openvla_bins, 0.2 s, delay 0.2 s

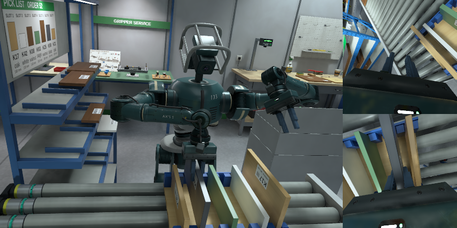R 88 221 847, -6 98 18, -99 -4 -14, 18. L 416 48 848, 17 92 -36, -56 39 73, 30. Base. Camera 1580, 8 -93 -37

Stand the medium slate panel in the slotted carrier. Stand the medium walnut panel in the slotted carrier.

127 137 134 123 128 127 18 128 128 128 128 128 128 69 128 128 128
